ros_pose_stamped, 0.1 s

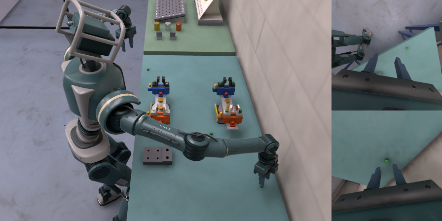R 501 -639 57, 4 -20 -98, 97 24 -1, 34. L 338 335 230, 1 -1 -100, 96 27 0, 47. Base. Camera -212 -964 1110, 38 60 -70, 85 -52 2
right_pose: {position: {x: 0.5006, y: -0.6388, z: 0.0570}, orientation: {x: 0.612, y: 0.784, z: -0.068, w: 0.080}}
right_gripper: {position: 0.0335}
left_pose: {position: {x: 0.3376, y: 0.3345, z: 0.2300}, orientation: {x: 0.603, y: 0.797, z: -0.001, w: 0.004}}
left_gripper: {position: 0.0468}
base: {forward: 0.0000, left: 0.0000, turn_left: 0.000}

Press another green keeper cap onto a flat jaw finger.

right_pose: {position: {x: 0.5010, y: -0.6379, z: 0.0470}, orientation: {x: 0.611, y: 0.784, z: -0.067, w: 0.083}}
left_pose: {position: {x: 0.3374, y: 0.3346, z: 0.2301}, orientation: {x: 0.603, y: 0.797, z: -0.001, w: 0.004}}
base: {forward: 0.0001, left: 0.0001, turn_left: 0.000}
